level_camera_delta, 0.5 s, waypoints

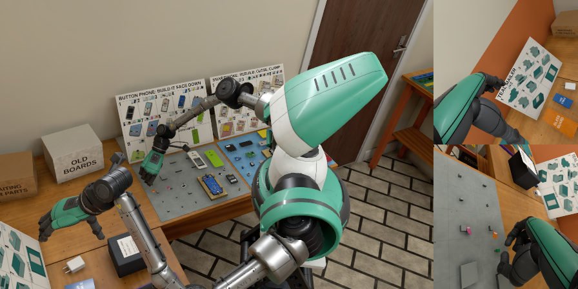R -142 1255 1211, -22 97 3, -20 -1 -98, 3, tips 17 34 106, 18 60 108, 6 44 74, -10 40 66, -21 39 60. L -243 806 600, 0 100 0, 100 0 -9, 96, tips 15 12 123, 21 -106 124, 4 -106 125, -13 -107 122, -28 -104 102. Base. Camera 2098, 7 64 76, 99 -11 0

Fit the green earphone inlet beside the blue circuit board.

R502500504496569493501t500500500i500500500m500500500r499500500l500500500 L500500500 B500500500
